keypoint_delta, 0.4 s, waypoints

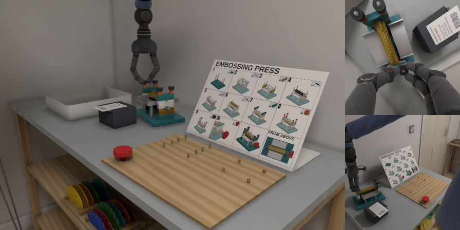R -121 225 1275, 0 100 0, -100 0 -9, 13, tips 0 -19 177, 15 17 178, -15 16 178. Base. Camera 389, 0 29 96, 100 0 0

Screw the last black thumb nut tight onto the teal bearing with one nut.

R499499499482500485515500518t500510497i500492497m500494499
